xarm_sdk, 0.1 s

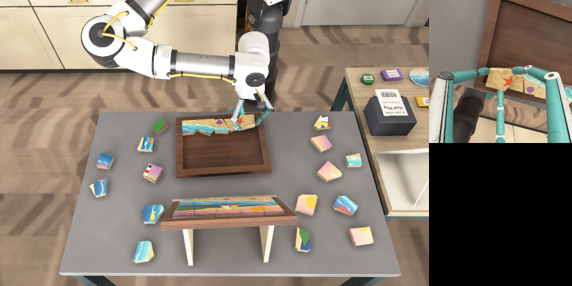R 248 -256 873, -1 0 -100, -69 -73 0, 54, tips 0 -33 199, 29 17 199, -29 17 199. Base. Camera 767 -687 1734, -48 29 -83, 53 85 -2
arm.set_servo_cartesian([247.7, -255.8, 873.3, 179.9, 0.4, -43.3])
arm.set_gripper_position(262)
arm.move_thumb(0.0, -32.6, 199.1)
arm.move_index(29.5, 16.9, 199.1)
arm.move_middle(-29.1, 16.5, 199.2)
base.move(0.0, 0.0, 0.0)

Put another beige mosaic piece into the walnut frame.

arm.set_servo_cartesian([254.0, -246.7, 867.3, 180.2, 0.1, -42.6])
arm.set_gripper_position(191)
arm.move_thumb(0.0, -27.4, 198.3)
arm.move_index(22.6, 12.3, 197.4)
arm.move_middle(-22.8, 13.0, 198.1)
base.move(-0.1, 0.0, 0.0)
